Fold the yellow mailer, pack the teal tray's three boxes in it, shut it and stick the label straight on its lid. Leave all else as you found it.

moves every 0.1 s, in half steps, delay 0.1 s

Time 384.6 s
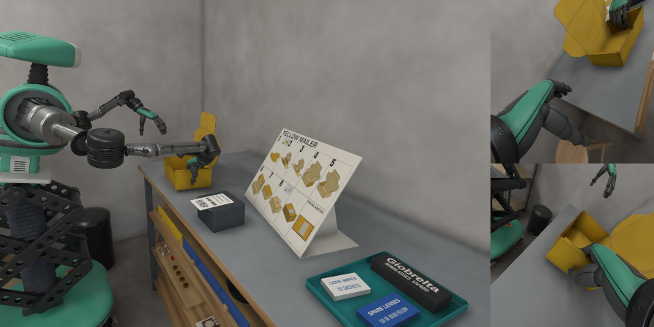C517 R451607508491599510449487585003t516553621i521571625m504570624r488569621l473570609e403555438 L382578605511599501402511513096t515512623i521394624m504394625r487393622l472397603e280569627

R498498499
hold
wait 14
Rt499525485
hold
hold
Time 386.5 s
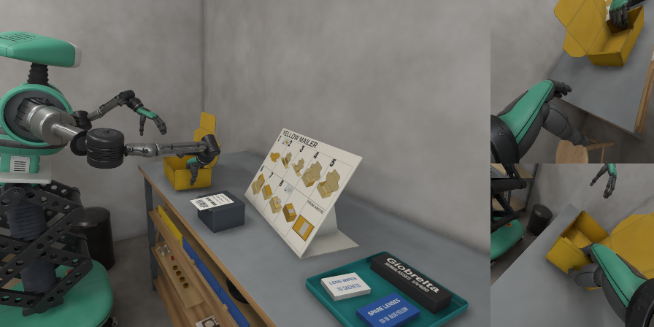C517 R451607508491599510449487585003t516552621i521571625m504570624r488569621l473570609e403555438 L382578605511599501402511513096t515512623i521394624m504394625r487393622l472397603e280569627

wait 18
Rt499525484r501495499l499500500
hold
hold
hold
hold
hold
hold
hold
hold
hold
hold
hold
Rl501501500
hold
hold
R500504500l500498500
R500508500
R498510501
R498510501l500501500
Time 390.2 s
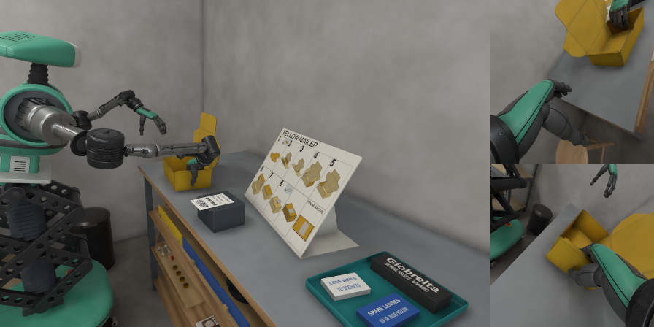C517 R451608508491599510449487585003t516552621i521571625m504570624r488569622l472570609e403556438 L382578605511599501402511513096t515512623i521394624m504394625r487393622l472397603e280569627

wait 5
R500500500500500500500
hold
hold
hold
R500498500
hold
hold
hold
R500500500t499522487i499484496m501494498r500496499l500499500
Rt499510495i500493498m500497499r500498500
Rt500499500i500501500m500501500r500501500l500501500
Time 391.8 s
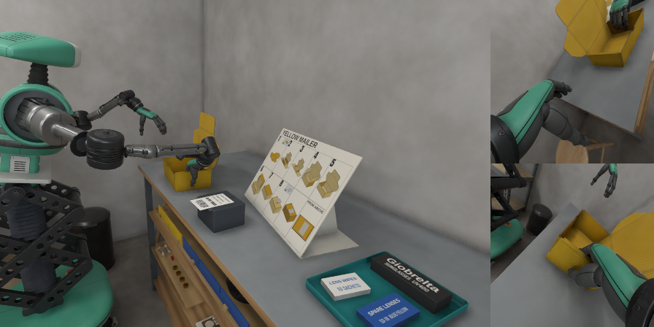C517 R451609508492599510449487585004t516552621i521571625m504570624r488569621l472570609e403556438 L382578605511599501402511513096t515512623i521394624m504394625r487393622l472397603e280569627

Rt500499500r500501500l500502500
Rt500498500i500501500m500502500r500502500l500503500
Rt500498500i500502500m500502500r500502500l500503500
Rt500495500i500504500m500504500r500504500l500505500
Rt499478502i500512500m500510500r500509500l500509500
Rt499468503i500516500m500515501r500514500l500513500
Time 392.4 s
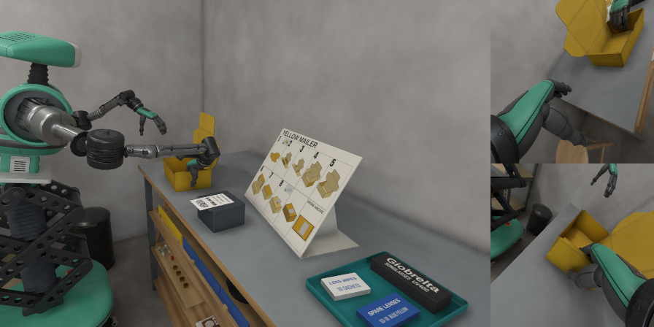C517 R451609508491599510449487585011t516548622i521575625m504574624r488572622l473574609e403556438 L382578605511599501402511513096t515512623i521394624m504394625r487393622l472397603e280569627

Rt499467502i500518500m500518501r500516500l500512499
Rt500472501i500517501m500519501r500518500l500512497
Rt500477500i500513500m500518500r500517500l500512496
Rt500479500r500516500l500512495
Rt500483498i500504499l500509496
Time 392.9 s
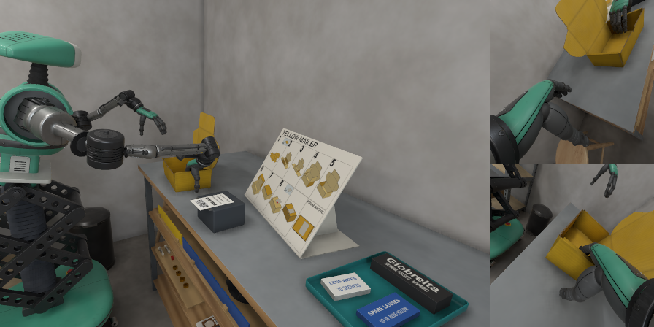C517 R451609508491599510449487585075t515509625i521599626m504597626r488594622l473592608e403556438 L382578605511599501402511513096t515512623i521394624m504394625r487393622l472397603e280569627

Rl500506497
Rm500501500
hold
Rt500499500
hold
hold
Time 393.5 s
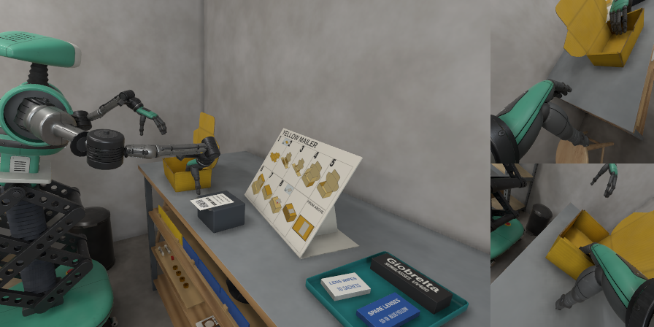C517 R451609508491599510449487585096t515488623i521605624m504606625r488607622l473604603e403556438 L382578605511599501402511513096t515512623i521394624m504394625r487393622l472397603e280569627

hold
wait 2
R498490499
R497478497
R497460495
R497444495
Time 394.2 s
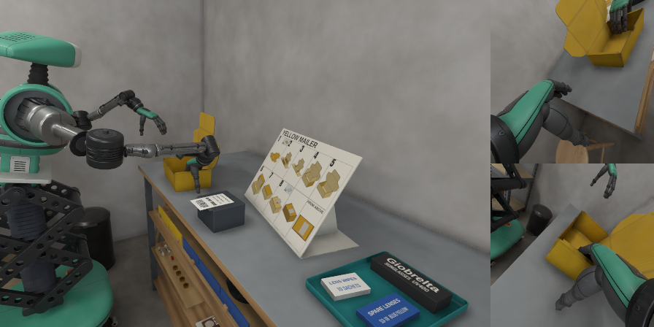C517 R450607508491599510449487585096t515488623i521605624m504606625r488607622l473604603e403555437 L382578605511599501402511513096t515512623i521394624m504394625r487393622l472397603e280569627

R496426493501502502500
R495416487502506501500
R492410484509512502500
R487414483511518501500 L498498501
R489432488509524502500
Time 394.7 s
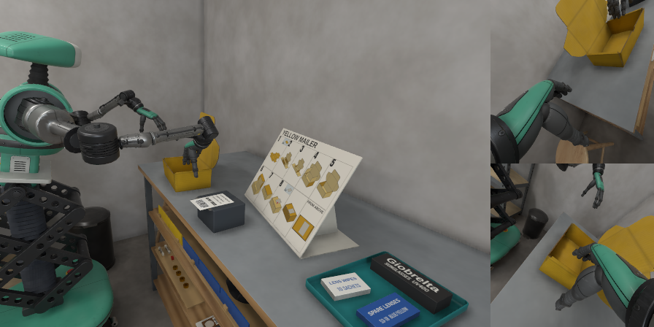C517 R450591506492599512451485586096t515488623i521605624m504606625r488607622l473604603e401550432 L382578605511599501402511513096t515512623i521394624m504394625r487393622l472397603e280569627

R495454495506530500500
R499468498504532501500
R499472498502534501500
R500472500502534499500
R500474500502534499500
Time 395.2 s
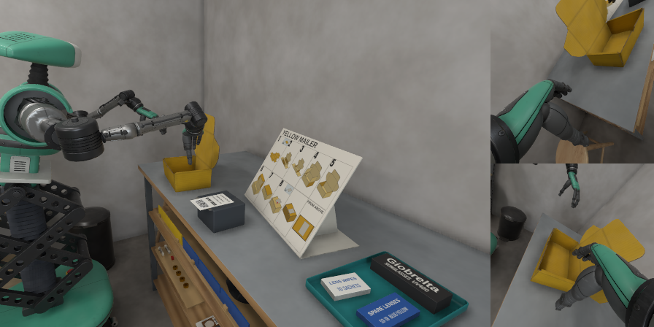C517 R448576504495598520474480594096t515488623i521605624m504606625r488607622l473604603e394545421 L382577605511599501402511513096t515512623i521394624m504394625r487393622l472397603e280569627

R498476501502532499500
R498478501504532499500
R498480501504534499500
R498482501502534499500
R499482502502534499500
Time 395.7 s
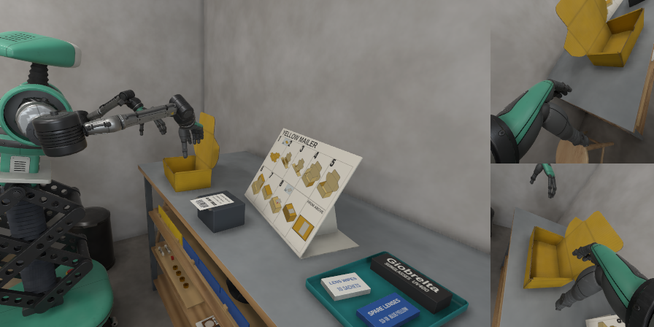C517 R448570504502598522503478597096t515488623i521605624m504606625r488607622l473604603e388541414 L382577605511599501402511513096t515512623i521394624m504394625r487393622l472397603e280569627

R499484502502532499500
R499486502502532499500
R499488504502534499500
R499490504502534499500
R499492504502534499500
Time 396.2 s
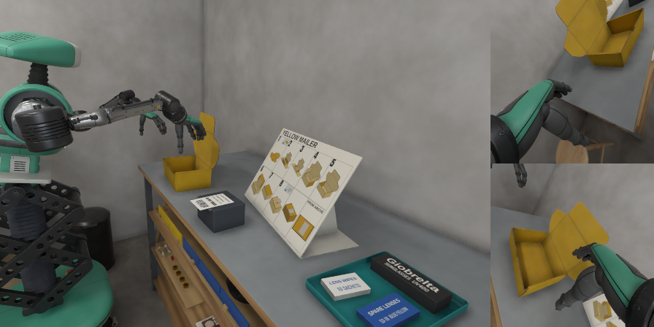C517 R448566504509597522532476592096t515488623i521605624m504606625r488607622l473604603e382537410 L382577605511599501402511513096t515512623i521394624m504394625r487393622l472397603e280569627

R500492506502534499500
R498492509502532499500
R498494509502528499500
R500498508502526499500
R500498506502520499500
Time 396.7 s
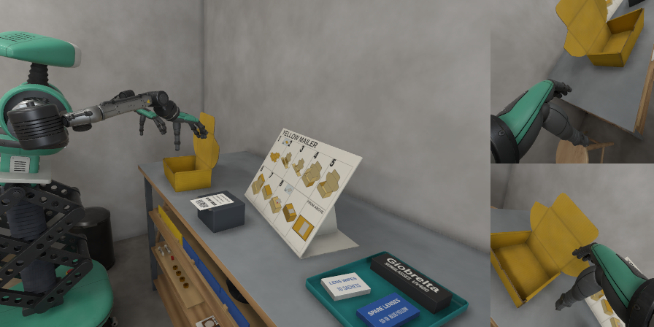C517 R448564506515597520558475578096t515488623i521605624m504606625r488607622l473604603e381536408 L382577605511599501402511513096t515512623i521394624m504394625r487393622l472397603e280569627

R500498506502514499500
hold
R501500502500502500500
hold
hold
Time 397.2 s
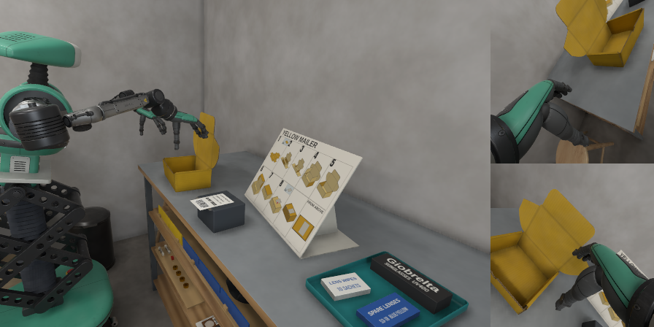C517 R448564508518596519568474569096t515488623i521605624m504606625r488607622l473604603e381536409 L382577605511599501402511513096t515512623i521394624m504394625r487393622l472397603e280569627

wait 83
B500498500
B500494500
B499489500
R501500496 B499484500
B499480500
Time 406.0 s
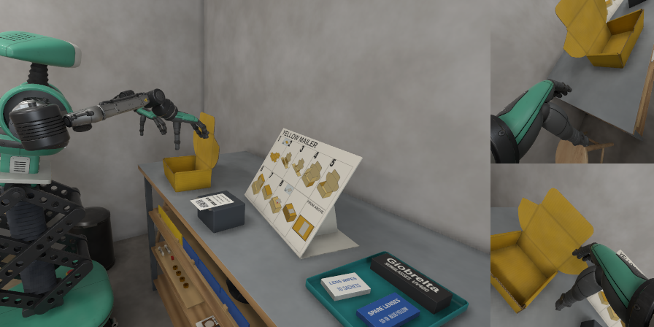C517 R449564506518597519568474569096t515488623i521605624m504606625r488607622l473604603e383536407 L383578603511599501402511513096t515512623i521394624m504394625r487393622l472397603e281569625

B499476500
L502500499 B498473500
B498468500
B498464500
B498460500
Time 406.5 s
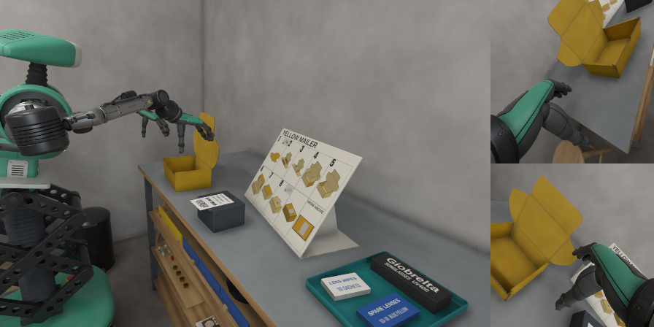C517 R456564494518597519568474569096t515488623i521605624m504606625r488607622l473604603e389536395 L390578592511599501402511513096t515512623i521394624m504394625r487393622l472397603e287569614

B498457499
B498454499
B498451500
B497448500
B497445500
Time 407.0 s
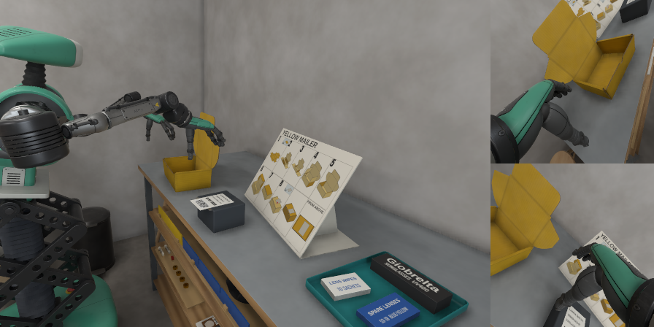C517 R466564477518597519568474569096t515488623i521605624m504606625r488607622l473604603e401536376 L401578574511599501402511514096t515512623i521394624m504394625r487393622l472397603e299569594

B497442500
B497440500
B496438499
B496437499
B497435500
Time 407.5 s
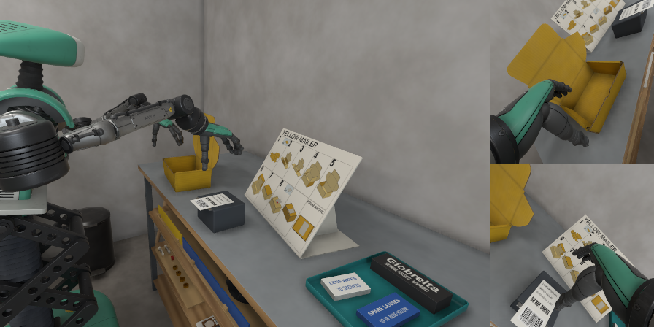C517 R483564448518597519568474569096t515488623i521605624m504606625r488607622l473604603e416536349 L417578546511599501402511514096t515512623i521394624m504394625r487393622l472397603e315569568

B497434500
B496433500
B496433500
B497433500
B497433499
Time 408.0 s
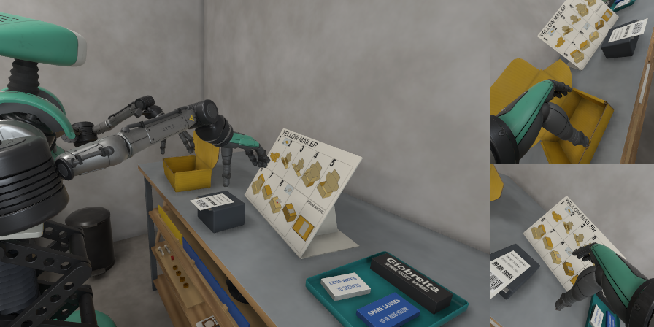C517 R501564418518597519568474569096t515488623i521605624m504606625r488607622l473604603e433536320 L435578516511599501402511514096t515512623i521394624m504394625r487393622l472397603e332569538

B496433499
B496434500
B497435500
B497436500
B497437500
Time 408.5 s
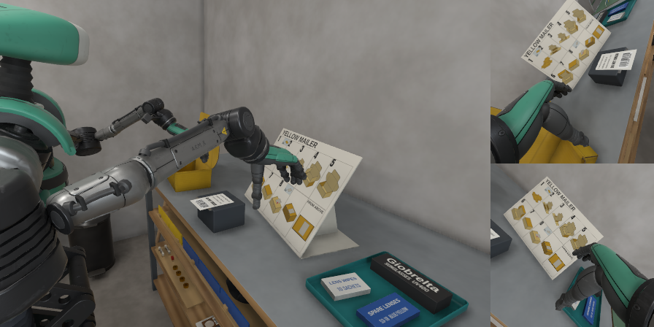C517 R516564391518596519568474569096t515488623i521605624m504606625r488607622l473604603e450536290 L451577489511599502402511514096t515512623i521394624m504394625r487393622l472397603e350569508

B496439500
B497442499
B497444499
B497447500
B497449500
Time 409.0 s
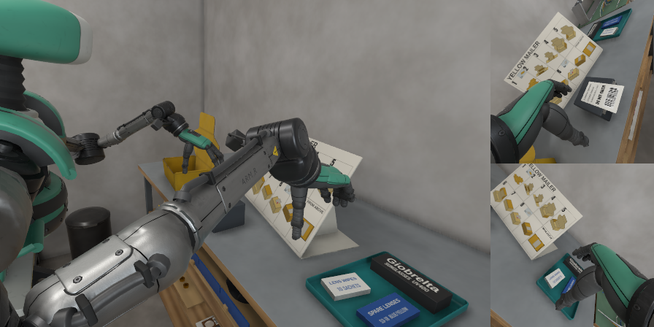C517 R534564360518596519568474568096t515488623i521605624m504606625r488607622l473604603e466536262 L468577458511599502402511514096t515512623i521394624m504394625r487393622l472397603e366569481

B498453500
B498456500
B498459500
B498463499
B498467500
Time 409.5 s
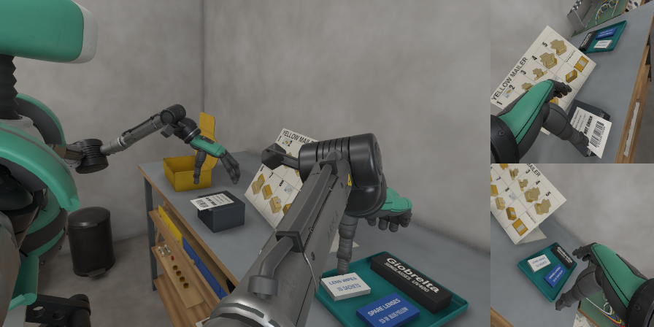C517 R546564340518597519568474569096t515488623i521605624m504606625r488607622l473604603e478536241 L481577438511599501402511514096t515512623i521394624m504394625r487393622l472397603e378569460

B498471500
B499474500
B499479499
B499483500
B499488500
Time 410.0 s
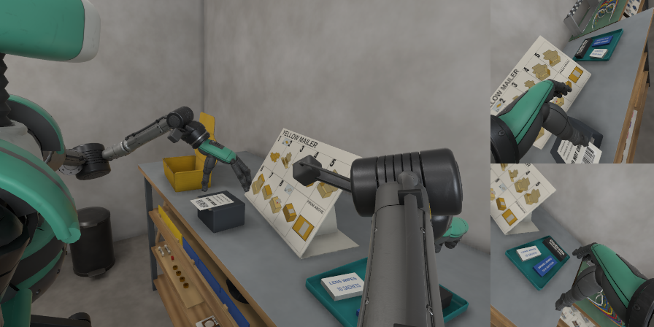C517 R554564327518596519568474568096t515488623i521605624m504606625r488607622l473604603e486536229 L488577425511599502402511514096t515512623i521394624m504394625r487393622l472397603e386569448

B500492500
hold
hold
hold
hold
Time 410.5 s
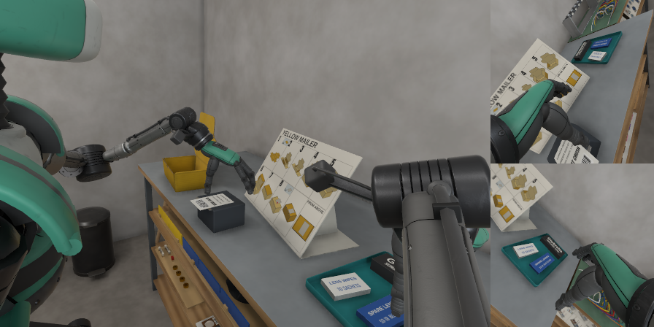C517 R555564324518597519568474568096t515488623i521605624m504606625r488607622l473604603e487536225 L490577422511599501402511514096t515512623i521394624m504394625r487393622l472397603e388569445

hold
hold
hold
hold
hold
hold
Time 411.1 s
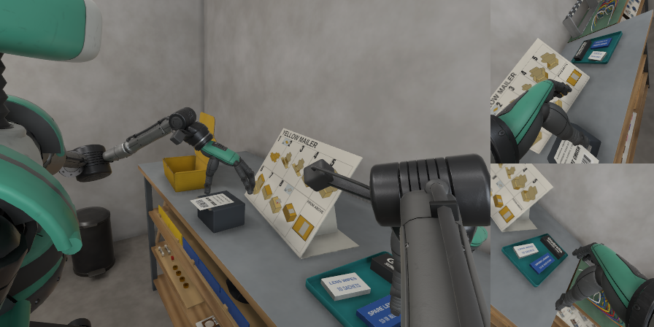C517 R555564324518597519568474568096t515488623i521605624m504606625r488607622l473604603e487536225 L490577422511599501402511514096t515512623i521394624m504394625r487393622l472397603e388569445

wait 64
L506500490500498500500
L513500478500496500500
L523502463500494500500
L531502453499492502500
L543504441499490502500
L553504435499488502500
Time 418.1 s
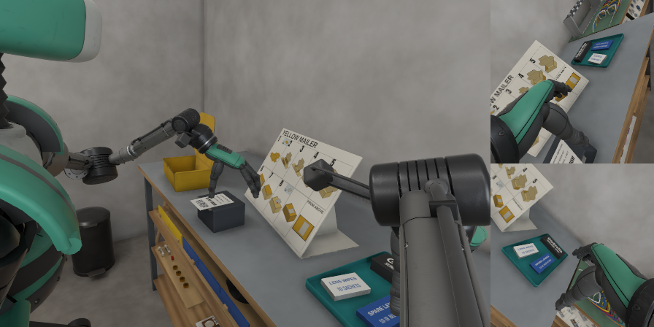C517 R555564324518597519568474568096t515488623i521605624m504606625r488607622l473604603e487536226 L493578416511599502401511511096t515512623i521394624m504394625r487393622l472397603e395571443

L560506431498488501500
L562510430500488500500
L561512432501486502500
L562512436499486502500
L567512439498486501500
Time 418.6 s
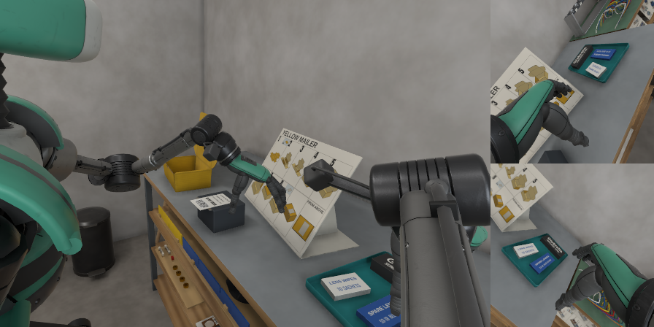C517 R555564324518597519568474568096t515488623i521605624m504606625r488607622l473604603e487536226 L508580399509600501400509500096t515512623i521394624m504394625r487393622l473397603e416573435

L570514443498486501500
L571514446500486500500
L574516450501486502500
L577516453499488502500
L578516457499490502500
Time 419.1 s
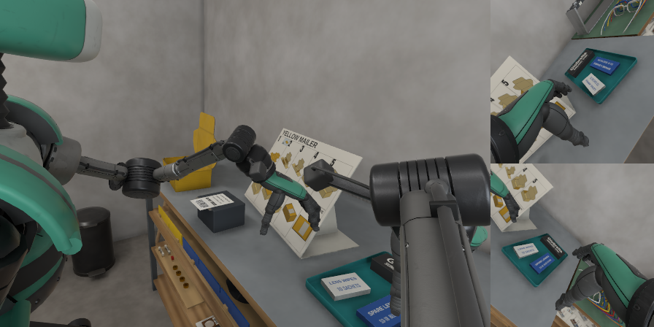C517 R555564324518597519568474568096t515488623i521605624m504606625r488607622l473604603e487536226 L526584385506600501401506487096t515512623i521394624m504394625r487393622l472397603e434571421

L581518460499490502500e555464440
L582520464499490502500e553446443
L582530474499490504500e549436442
L576538484499490504500e544440437
L556548494499492502500e529460451
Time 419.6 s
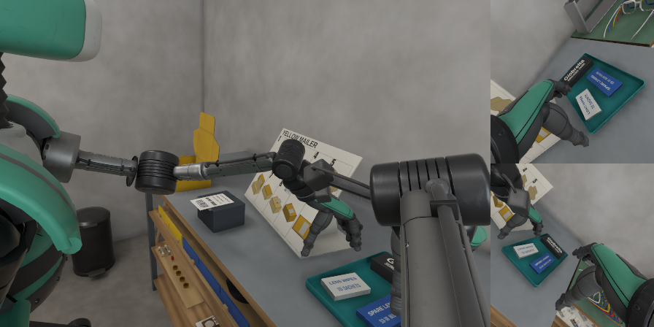C517 R555564324518596519568474568096t515488623i521605624m504606625r488607622l473604603e487536226 L549590373500600500403501477096t515512623i521394624m504394625r487393622l473397603e449560404

L533550502e514478474
L518544506e504490491
L510532508
L503518503e500498500
L501506502499500498500
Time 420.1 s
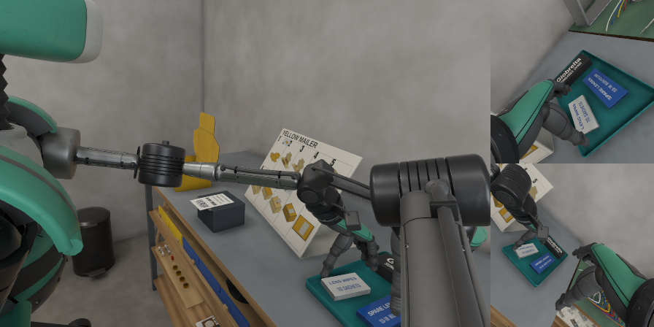C517 R555564324518597519568474568096t515488623i521605624m504606625r488607622l473604603e487537226 L558601373499600500404499473096t515512623i521394624m504394625r487393622l472397603e454554396

hold
hold
L500500500
hold
hold
hold
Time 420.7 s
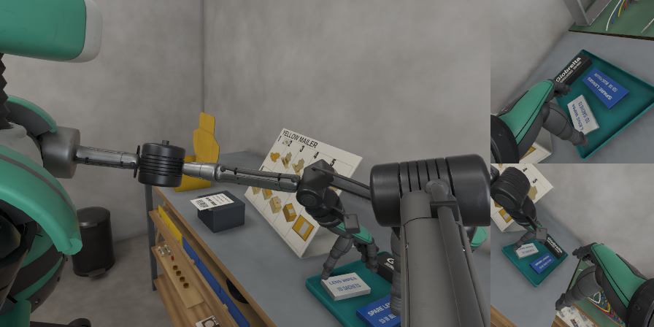C517 R555564324518597519568474568096t515488623i521605624m504606625r488607622l473604603e487536226 L558602373500600500404500473096t515512623i521394624m504394625r487393622l473397603e454553396

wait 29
L498506501
L498512501e499498504
L499520502
L499524502501500498500
L496528501e497508503
L498526501
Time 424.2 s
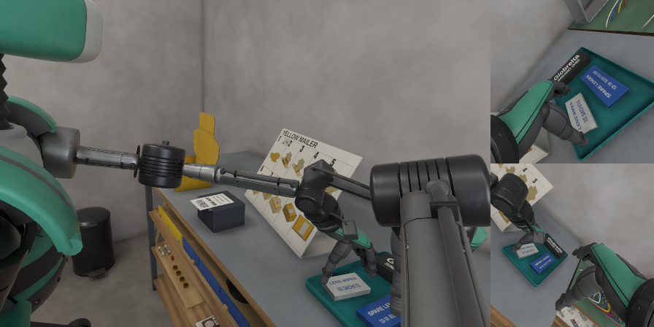C517 R555564324518597519568474568096t515488623i521605624m504606625r488607622l473604603e487536226 L558606374500600500404500473096t515512623i521394624m504394625r487393622l472397603e453554397

L500520500499500498500
L500516500
L501508502
hold
hold
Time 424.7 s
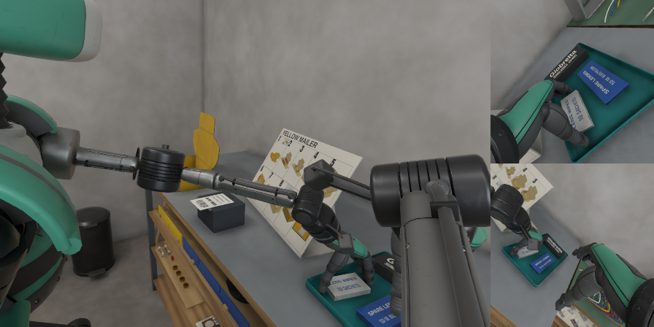C517 R555564324518597519568474568096t515488623i521605624m504606625r488607622l473604603e487536226 L558611374501600500404501473096t515512623i521394624m504394625r487393622l473397603e453556397

hold
hold
hold
L499498498
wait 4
Lt500496501i500503501m500501500r500501500l500501501
Lt500489502i500509502m500505500r500505500l500504502
Li500509501
Lt500492501m500505500r500505500l500502501
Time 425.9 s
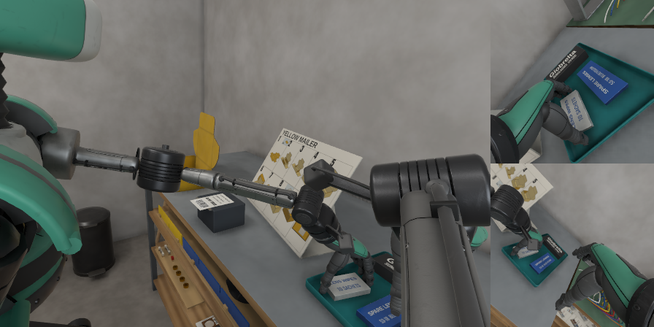C517 R555564324518597519568474568096t515488623i521605624m504606625r488607622l473604603e487536226 L558611374501600500404501473096t515508624i521398625m504395625r487395622l473398604e453556397

Lt501500500i500499500m500505500r500505500
Lm500505500r500505500
Lt500501500m500505500r500505500
Lt499494501i500504500m500499500r500505500l500503502
Lt499485502i500507501m500500501r500503500l500505502
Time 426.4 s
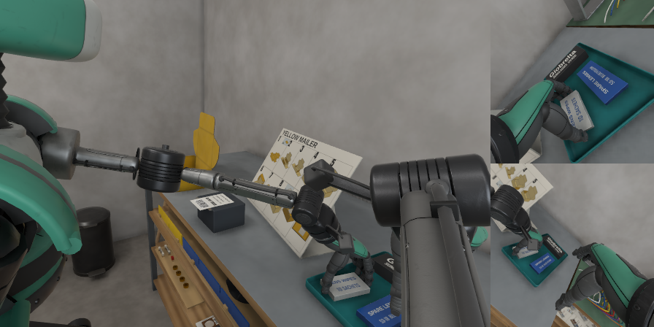C517 R555564324518597519568474568096t515488623i521605624m504606625r488607622l473604603e487536226 L558611374501600500404501473089t516505624i521400625m504402625r487402622l473400605e453556397

Rt500501500i500499500m500499500r500499500l499499501 Lt500478501i500510501m500502500
R502500501500496500500t500506501i500494501m500493500r500493500l500495503 L498490501t500479501m500505500
R505500503498492501500t500511501i500488501m500488500r500488500l500491505 L498478501t500481501
R510502506496488501500t500508501i500488501m500489500r500490499l500491504 L498462501t499483501i500510502r501504501
R513504509496482499500t500506500i500495500m500495500r500492499l500497501 L498448499e504464514
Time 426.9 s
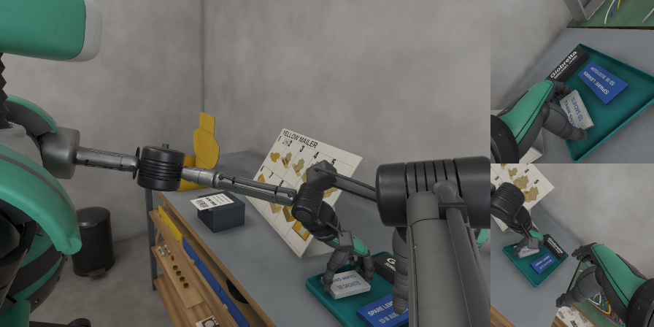C517 R556564324517597519566474570090t515494624i521598626m504600625r488600622l472599605e488537226 L557609374501600500404501473084t516501625i521402625m504402625r487402621l473409608e453555398

R516506514496476499500t500505500i500497500m500495500l500498501 L485436500500504500500
R517510518494472500500t500508501i500498500m500498500 L468428504500508500500
R518514522492470500500t500501500i500501500m500499500l500498501 L449434509500510500500e475472571
R518516522492468500500t500505500i500499500m500499500 L435444513500510500500
R518518522492468500500t501516499i499492500m500496499 L426454519501512502500
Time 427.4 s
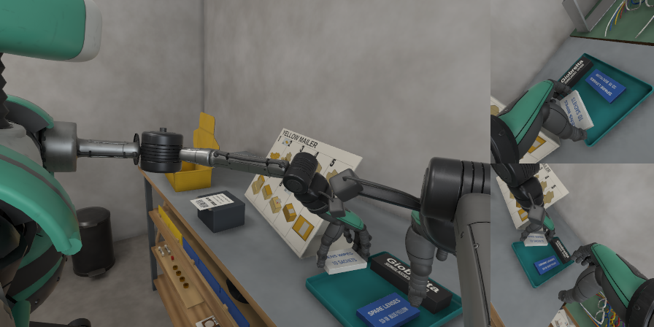C517 R560567328513598517549478584073t515504625i521591626m504592625r488592621l472593608e495541232 L552593374502600500403502478084t515502625i521402626m504402625r488403622l473409608e450547408

R518518522492468500500t500499500i500499500m500499500 L420458527501518502500
R518520522492468500500 L421464537499522502500
R519520524494468500500 L423470545499524502500
R517522527494468500500 L424476551499526502500
R516522529493470498500 L427478552501526502500
